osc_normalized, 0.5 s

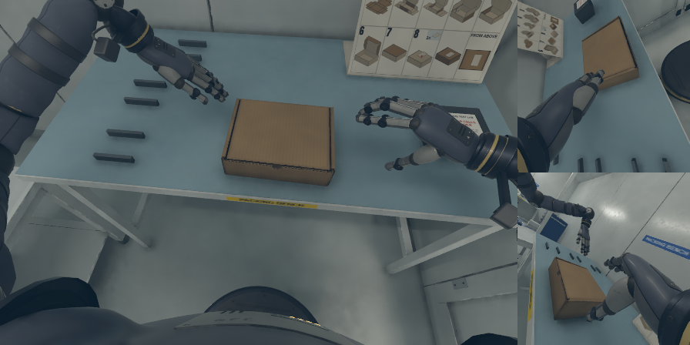R 435 -175 976, 32 59 -74, 38 63 68, 96, tips 15 -12 123, 21 106 124, 4 107 125, -13 107 122, -28 104 102. L 522 239 947, -6 20 -98, -29 93 21, 30, tips 56 -104 74, 27 -143 97, 4 -154 102, -17 -145 98, -40 -123 85. Base. Head 7 58. Camera 118 8 1345, 52 6 -85, 12 -99 0

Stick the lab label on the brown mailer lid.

[0.171, -0.907, -0.099, 0.359, -0.408, -0.931, -1.00, 0.000, 0.000, 0.000, 0.000, 0.000, 0.000, 0.000, 0.000, 0.000, 0.000, 0.000, 0.000, 0.000, 0.000, 0.000, 0.000, 0.000, 0.000, 0.000, 0.000, 0.000, 0.38, 0.000, 0.000, 0.000, 0.000, 0.000, 0.000, 0.000, 0.000, 0.000, 0.000, 0.000, 0.000, 0.000, 0.000, 0.000, 0.000, 0.000, 0.000, 0.000, 0.000]
